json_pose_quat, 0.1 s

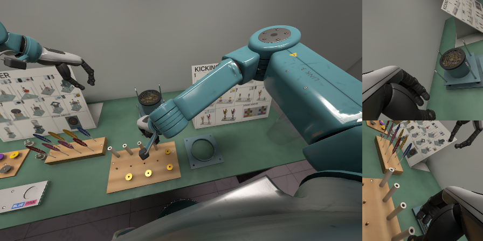R 408 9 124, 0 0 -100, 89 46 0, 33, tips 15 21 124, 21 68 125, 4 69 125. L 635 189 253, 0 0 -100, -59 80 0, 19, tips 15 -30 125, 21 -64 126, 4 -64 125. Base. Head -19 53. Camera 156 -24 531, 57 -20 -80, -33 -95 0
{"right": {"position": [0.408, 0.009, 0.124], "rotation": [0.001, 0.520, 0.854, 0.002], "gripper": 0.033, "thumb": [0.015, 0.021, 0.124], "index": [0.021, 0.068, 0.125], "middle": [0.004, 0.069, 0.125]}, "left": {"position": [0.635, 0.189, 0.253], "rotation": [0.000, -0.313, 0.950, 0.000], "gripper": 0.019, "thumb": [0.015, -0.030, 0.125], "index": [0.021, -0.064, 0.126], "middle": [0.004, -0.064, 0.125]}, "base": [0.000, 0.000, 0.000], "head": [-0.331, 0.921]}

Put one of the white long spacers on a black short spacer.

{"right": {"position": [0.408, 0.009, 0.115], "rotation": [0.000, 0.520, 0.854, 0.002], "thumb": [0.015, 0.021, 0.125], "index": [0.021, 0.069, 0.125]}, "left": {"position": [0.634, 0.189, 0.253], "rotation": [0.000, -0.312, 0.950, -0.001], "index": [0.021, -0.065, 0.126]}, "head": [-0.329, 0.921]}
